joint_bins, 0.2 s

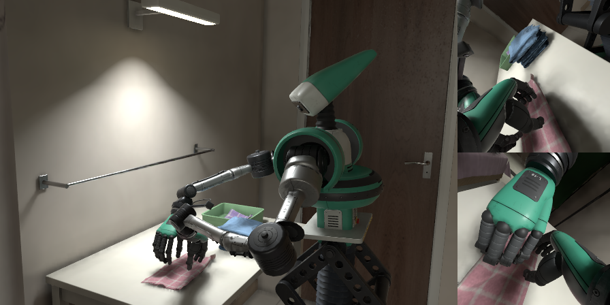R joints 77 -9 -95 51 102 -45 -40, 460 236 863, 1 3 -100, 0 100 3, 44, tips 15 17 125, 21 77 125, 4 76 125, -13 77 122, -28 79 109. L joints -2 57 -6 115 -91 68 104, 378 237 862, 21 -5 -98, 0 100 -6, 44, tips 15 -17 125, 21 -76 125, 4 -76 125, -12 -77 122, -28 -78 109. Torso joints 295. Base. Camera -242 1321 1414, 42 -90 -15, -91 -42 1

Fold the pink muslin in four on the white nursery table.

125 127 128 126 127 129 126 117 128 128 128 128 128 128 128 128 128 128 128 128 128 128 128 127 127 127 127 127 126 126 117 128 128 128 128 128 128 128 128 128 128 128 128 128 128 128 128 128 128 128
